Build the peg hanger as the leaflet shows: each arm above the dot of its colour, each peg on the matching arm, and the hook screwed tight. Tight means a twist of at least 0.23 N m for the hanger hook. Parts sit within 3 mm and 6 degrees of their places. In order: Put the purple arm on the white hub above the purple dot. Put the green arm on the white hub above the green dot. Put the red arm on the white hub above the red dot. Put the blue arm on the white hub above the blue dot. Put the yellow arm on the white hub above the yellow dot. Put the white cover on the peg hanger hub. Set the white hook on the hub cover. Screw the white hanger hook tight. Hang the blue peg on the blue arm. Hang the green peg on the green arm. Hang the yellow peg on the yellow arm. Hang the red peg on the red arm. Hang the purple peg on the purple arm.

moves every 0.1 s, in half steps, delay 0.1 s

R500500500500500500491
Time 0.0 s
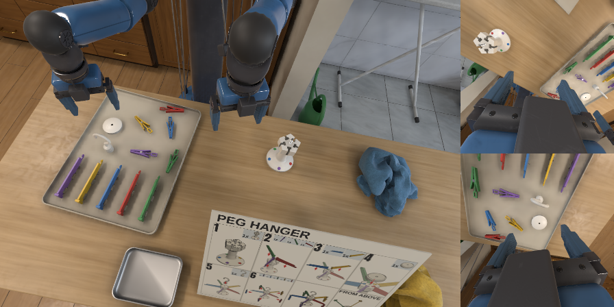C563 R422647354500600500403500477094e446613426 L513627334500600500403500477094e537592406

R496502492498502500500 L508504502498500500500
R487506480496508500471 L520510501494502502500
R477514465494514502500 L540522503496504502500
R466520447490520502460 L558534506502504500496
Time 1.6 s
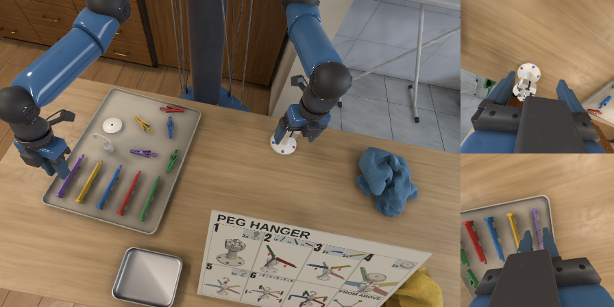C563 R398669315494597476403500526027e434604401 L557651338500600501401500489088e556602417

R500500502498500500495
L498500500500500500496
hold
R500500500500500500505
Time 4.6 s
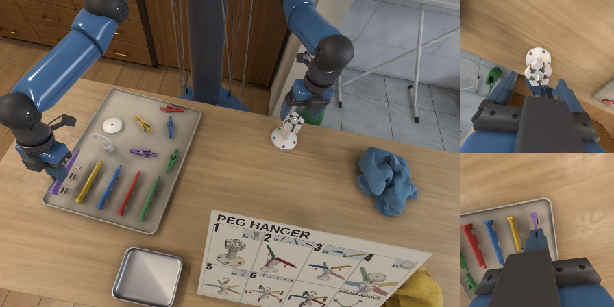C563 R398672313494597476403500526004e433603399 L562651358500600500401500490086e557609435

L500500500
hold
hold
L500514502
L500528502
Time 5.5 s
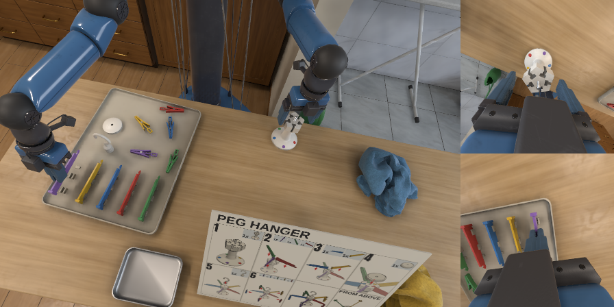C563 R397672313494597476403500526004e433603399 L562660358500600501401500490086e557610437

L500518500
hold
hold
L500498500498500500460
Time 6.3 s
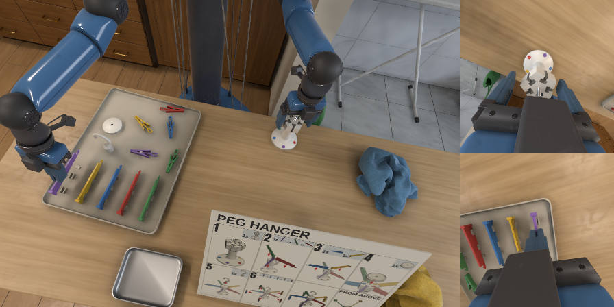C563 R397672313494597476403500526004e433603399 L562663358500600500401500490080e557610437

L500500500500500500460
L500500500500500500460
L500500500500500500490
L500498500500500500490
L502488500500500500490
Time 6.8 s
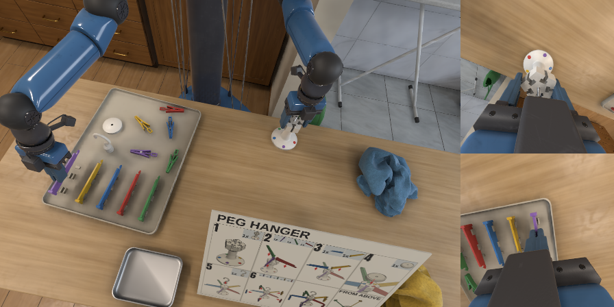C563 R397672313494597476403500526004e433603399 L562663358500600500401500490060e557610437

L502478500
L500484500
L500492500
hold
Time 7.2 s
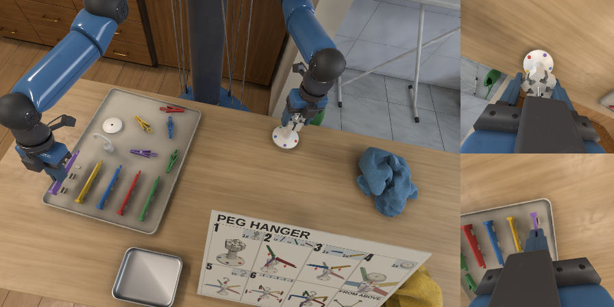C563 R397672313494597476403500526004e433603399 L563660358500600500401500490059e557610437

hold
hold
hold
L484500499
L468500495
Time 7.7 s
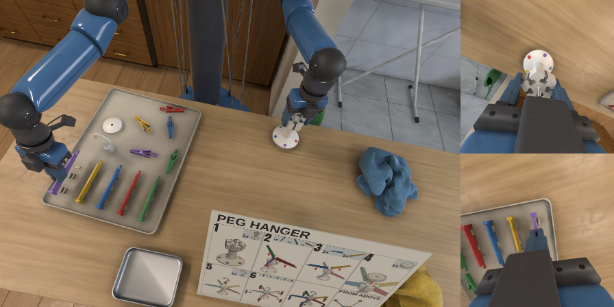C563 R397672313494597476403500526004e433603399 L561660358500600500401500490059e557610437

L456498489
L448496488
L444498488500498500500
L444500488
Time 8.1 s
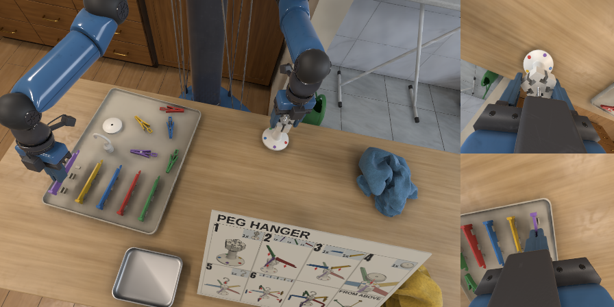C563 R397672313494597476403500526004e433603399 L551660355500600500401500489059e554609434

L444498488
L444498488
L448502490
L454506492
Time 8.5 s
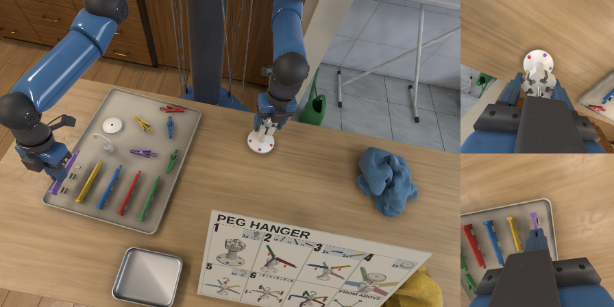C563 R397672313494597476403500526004e433603399 L538660352500600500401500489059e550608431

L472512495
L490516498500500500526
L500510500
hold
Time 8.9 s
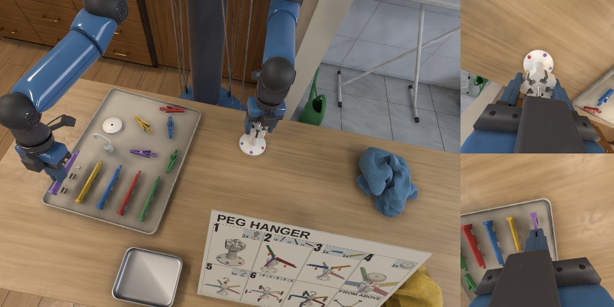C563 R397672313494597476403500526004e433603399 L534663352500600500401500489060e549607430

hold
hold
hold
hold
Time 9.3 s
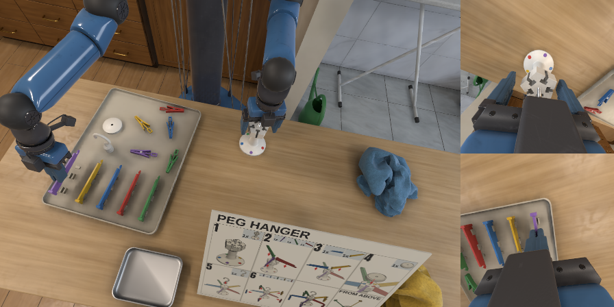C563 R397672313494597476403500526004e433603399 L535663352500600500401500489086e549607430

hold
R502496502
R512488502502492502500
R526478503504482504500
R542462509506472506500
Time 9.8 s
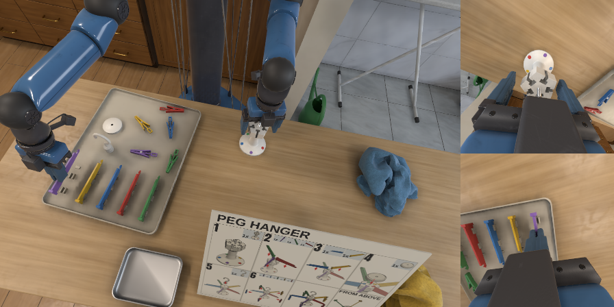C563 R398671313494597476403500524004e434604400 L535663352500600500401500489086e549607430

R560448512508460508500
R583444515512444508500
R601446517516432509500 L500496502
R613464518516424509500 L500484502
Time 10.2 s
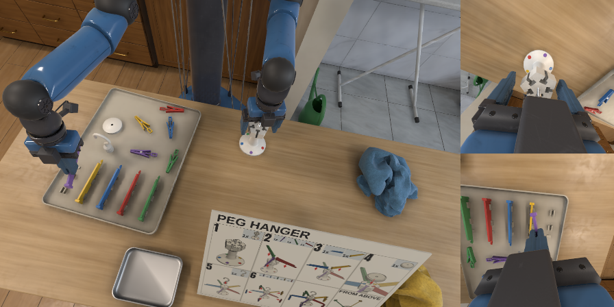C563 R414659316495598481401493486004e441606403 L535663352500600500401500489086e549607430

R617480518516420507500 L500468500
R619490518516418505500 L500448500
R619492518514418504500 L508436504498500500491
R619490520514418502500 L537444519496498500500
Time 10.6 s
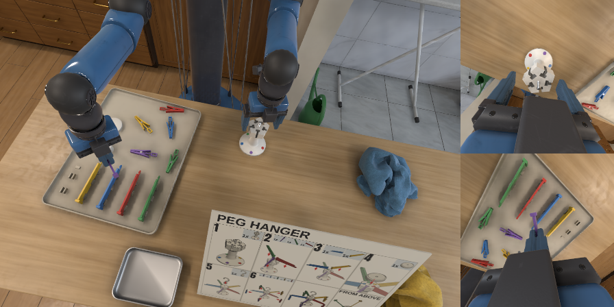C563 R436655319497599490422491438004e447607404 L535656352500600500401500489086e549607430

R619490522514418502500 L569462536494496498480
R619490520514418500500 L590478547492496498500
R619490520514420496500 L600490553490496496470
R619490520512420494500 L602496555490494496500
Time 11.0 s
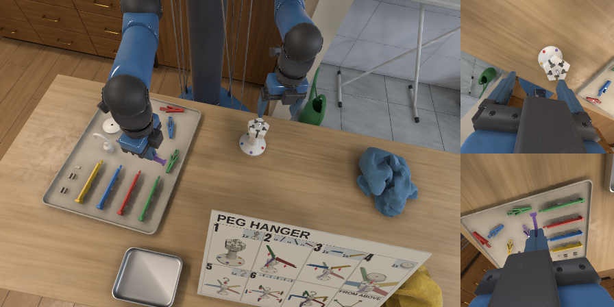C563 R466653324499600500481500402004e456606401 L550647360501600494401500486086e554611442

R617490518512418492500 L600496555490494496460
R617490518512418490500 L600496553490494496500
R617488518512420488500 L600498553490494496461
R617490518512420488500 L600498553490494498500
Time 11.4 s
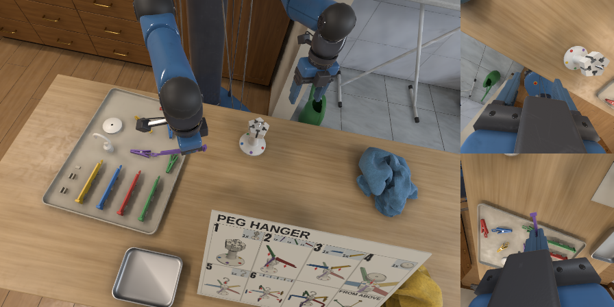C563 R488651328502600509535508407004e463604398 L570646370503599487402500483060e556613453

R617490518510422486500 L598498551490494498482
R615492516507424484500 L592498547490496496500
R609492516507426482500 L579498541492496496496
R593496517507436484500 L559498530494496498500
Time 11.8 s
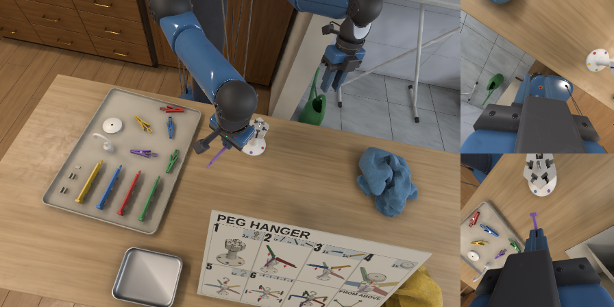C563 R517649332504598519586507450004e477595390 L593645382505598478402500479023e555613462

R573500516506452486500 L539498519496498498500
R545510519504472490500 L520500509
R521516521
R506512514500498498500
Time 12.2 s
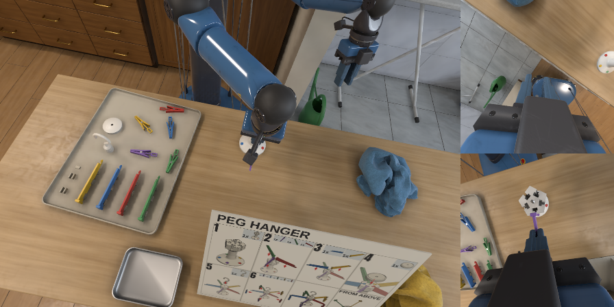C563 R531650336505597525598500479004e483592389 L600645386505597476403500477023e554613463

hold
hold
hold
R500506498
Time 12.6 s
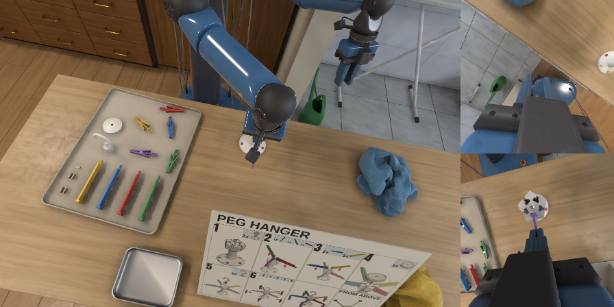C563 R531651338506597525598500480004e483593389 L600645386506597476403500477023e554613463

R498512498
R498514498
R498514500500498500500 L500498500
R500508500
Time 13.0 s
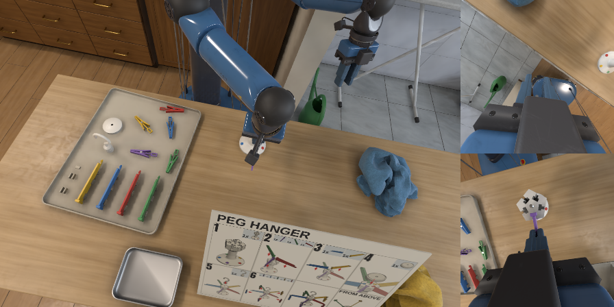C563 R531654337505597525598500480004e483592389 L600645386506597476403500477023e554613463

hold
R500500500
hold
R498502500
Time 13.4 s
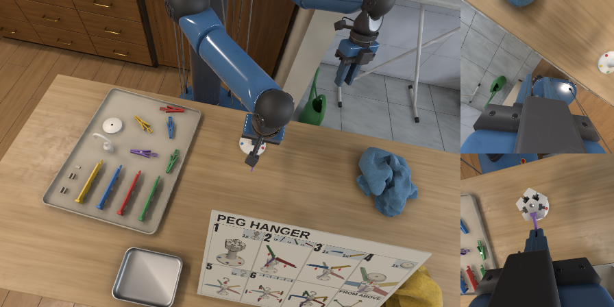C563 R531655337505597525598500481004e483592389 L600645386506597476403500477023e554613463

R500510500
R500520502
R500522502
R500520500
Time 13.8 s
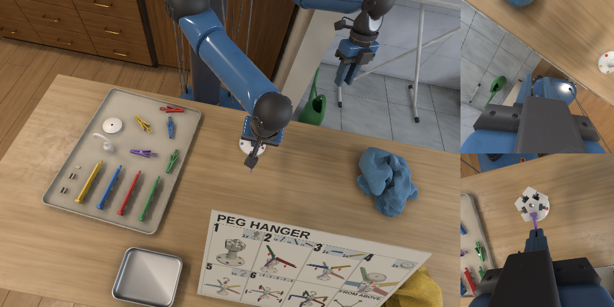C563 R531658337505597525598500481004e483592388 L600645386506597476403500477023e554613463

R500512500
hold
hold
hold
R500506500498502500518
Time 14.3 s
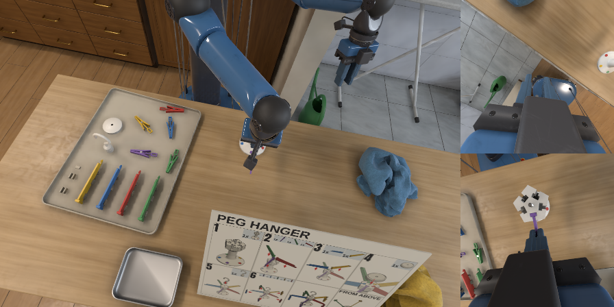C563 R531659337505597525598500481004e483591388 L600645386506597476403500477023e554613463

hold
hold
hold
R500506500
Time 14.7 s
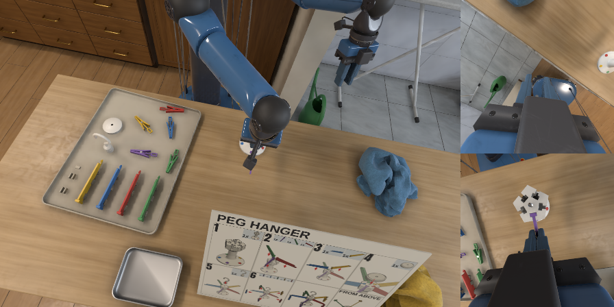C563 R531659337506597525598499480014e483591388 L600645386506597476403500477023e554613463

hold
R500496500
R500482500
R496468498
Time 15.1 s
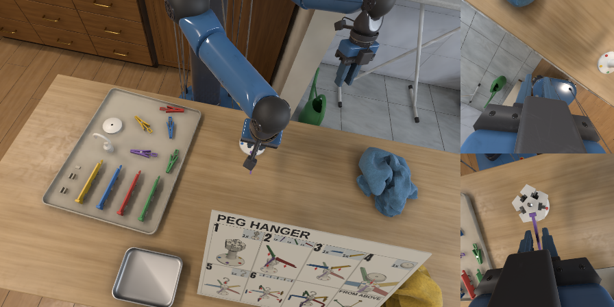C563 R531659337506597525598499480022e483592388 L600645386506597476403500477023e554613463

R476466489496500502500
R451472476492500504500
R425490458486502504500
R406508447482502505500
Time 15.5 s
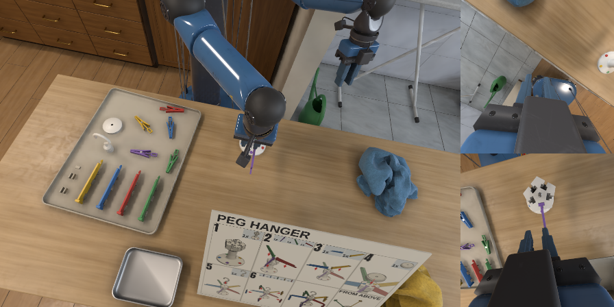C563 R521653332504598518598500479022e478595390 L600645386506597476403500477023e554613463

R396518443482502505500
R394524443482502505500
R396526441480502505500
R398526441480502507500
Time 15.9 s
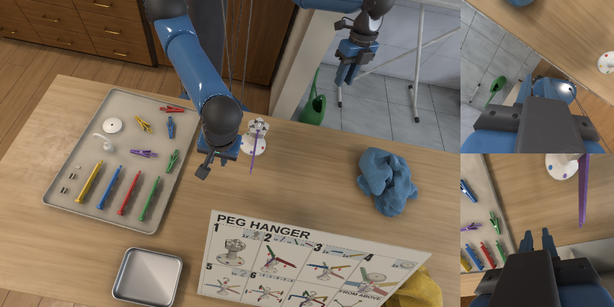C563 R498658319501600504597500478022e468599391 L600645386506597476403500477023e554613463

R398526441480502507500
R396528443480502505500
R394528443478502505500
R396526443480502505500
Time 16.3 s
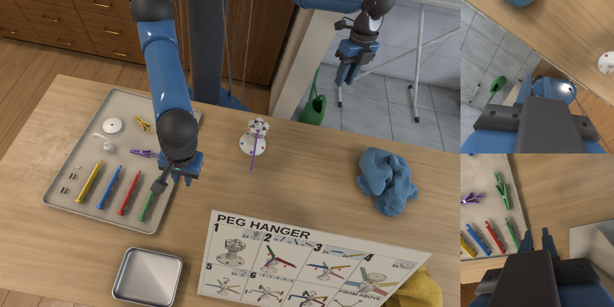C563 R475664306497599490597500476022e460600390 L600645386506597476403500477023e554613463

R404524447482502505500
R416520455482502505500
R439516466486502502500
R461510477492502502500
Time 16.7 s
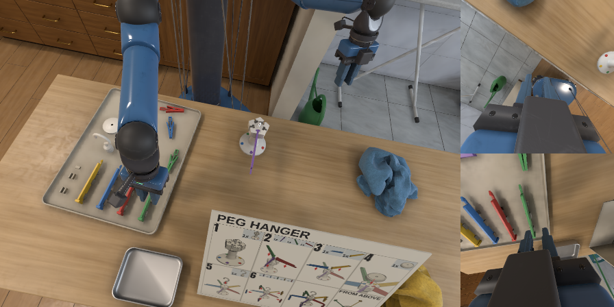C563 R457669297495598479597500474022e454599388 L600645386506597476403500477023e554613463

R482504489
R496500498498500500500
R500498500498500500500
hold
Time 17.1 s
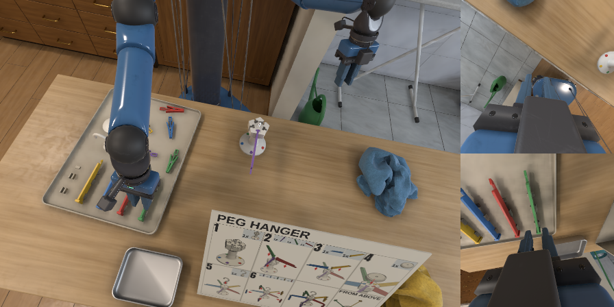C563 R455669295494597477597500474022e453599387 L600645386506597476403500477023e554613463

R500502500
R502512504
R504524510
R504534512
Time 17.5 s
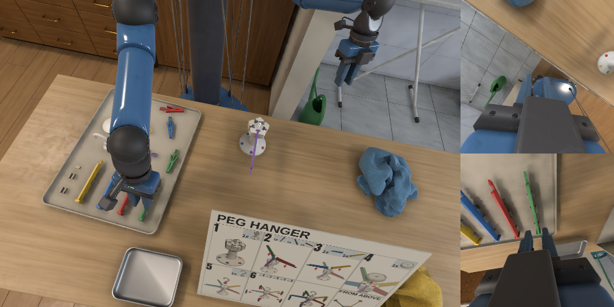C563 R455671296494597476597500474022e453599388 L600645386506597476403500477023e554613463

R502538510
R502532506
R502524502
R500514500
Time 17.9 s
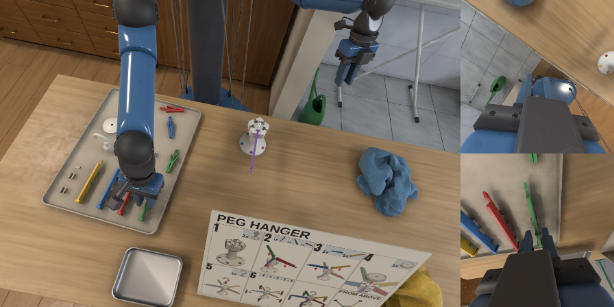C563 R455679297494597477597500474022e454599387 L600645386506597476403500477023e554613463

hold
hold
R500498500500502500478
hold
hold
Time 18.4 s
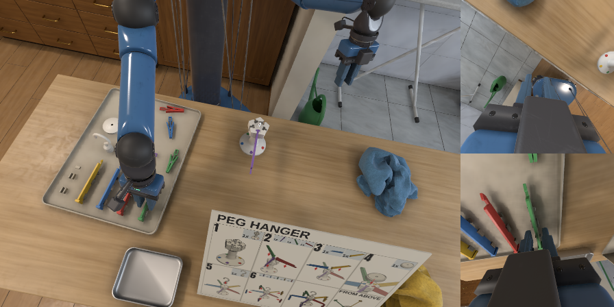C563 R455680297494597477596500473022e454598387 L600645386506597476403500477023e554613463

hold
hold
hold
R500498502
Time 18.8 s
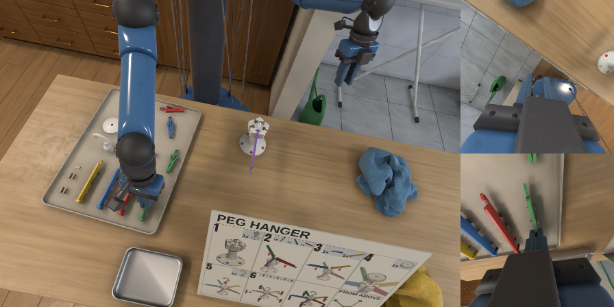C563 R455680297493597477596500473004e454598387 L600645386506597476403500477023e554613463

R500484500
R500470500
R500464500
R500466500
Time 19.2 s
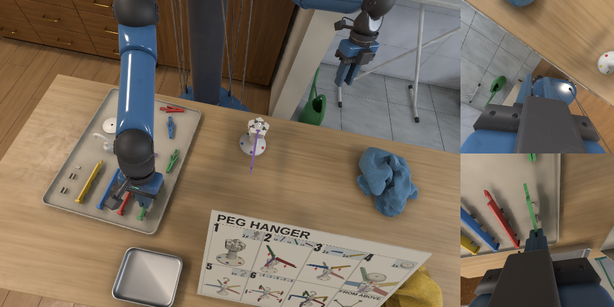C563 R455675297494597476596500473004e454600389 L600645386506597476403500477023e554613463

R500478500
R498492500
hold
R500500500
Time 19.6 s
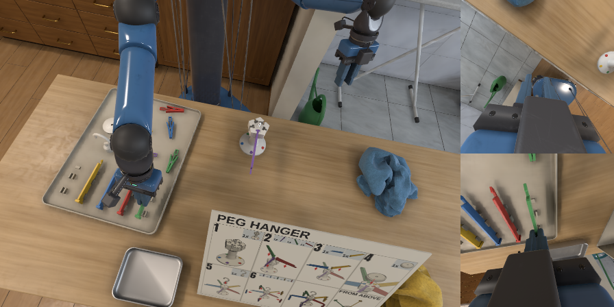C563 R455672297494597477596500473004e453600389 L600645386506597476403500477023e554613463

R502498502
R512494512500496500500
R525490525500492500500
R541484543500488500500
R558478558502484500500
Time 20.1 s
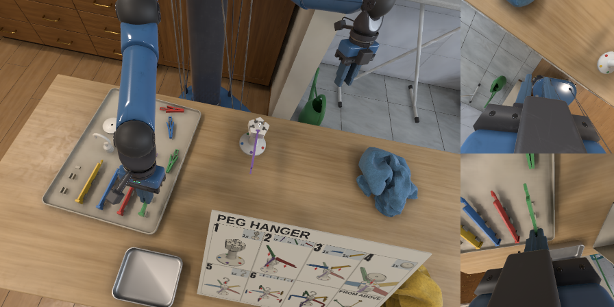C563 R459670301494597476597500477004e455603396 L600645386506597476403500477023e554613463

R572474570502480500500
R579470575502478500500
R581470579502476500500
R581470581502476500500
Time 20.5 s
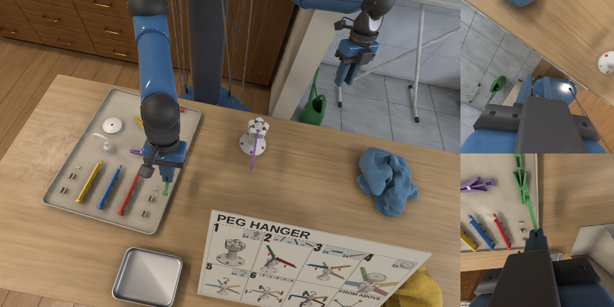C563 R473665314497597476600500490004e457608406 L600645386506597476403500477023e554613463

R581470581502476500500
R583470579502478498500
R583470577502478498500
R583470577500476500500
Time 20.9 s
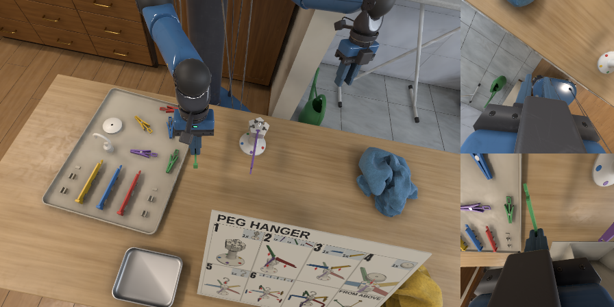C563 R493657334502597477600500510004e458612421 L600645386506597476403500477023e554613463

R583468577500476500500
R583470581500476498500
R585474583500476498500
R585482581500476498500
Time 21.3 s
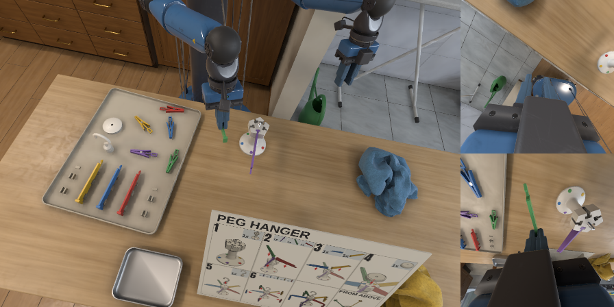C563 R508651349506597477597500525004e459612426 L600645386506597476403500477023e554613463

R576490570500480498500
R562500556500484500500
R543512527502490500500
R526518499502494498500
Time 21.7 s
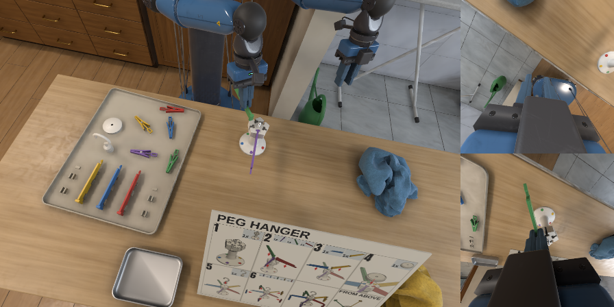C563 R525649365509597477591501541004e461612428 L600645386506597476403500477023e554613463

R512512490
R502504494500500500500
hold
hold
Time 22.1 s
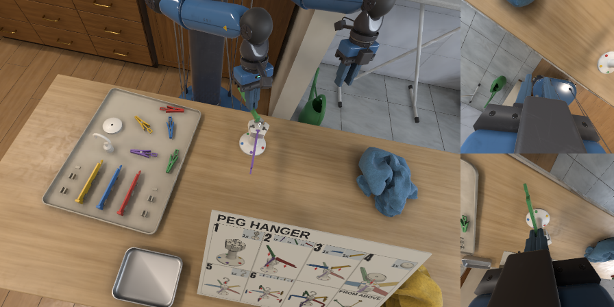C563 R528652364510597478591500542004e462612427 L600645386506597476403500477023e554613463

hold
hold
R500502502
R500506502
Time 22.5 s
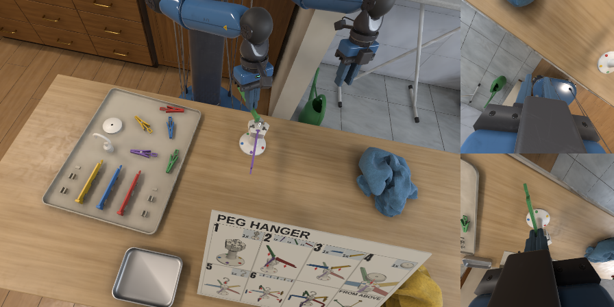C563 R528651364510597478591500542004e462612427 L600645386506597476403500477023e554613463

R500512502
R498514502
hold
R500502500
